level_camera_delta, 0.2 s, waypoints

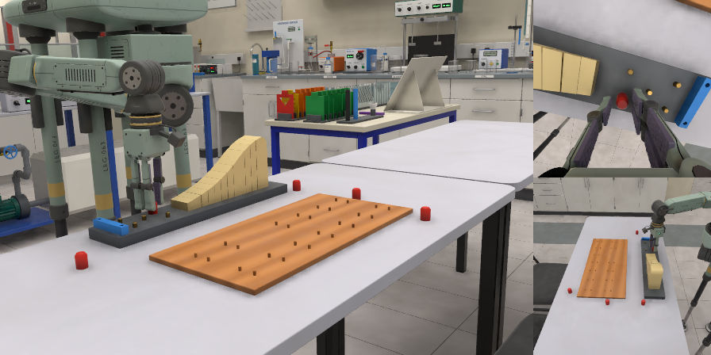R -246 278 1085, -1 100 0, -43 0 -90, 32. Base. Camera 1081, -1 22 98, 100 4 0

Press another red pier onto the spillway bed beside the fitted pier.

R500474498500500499505 B500500500
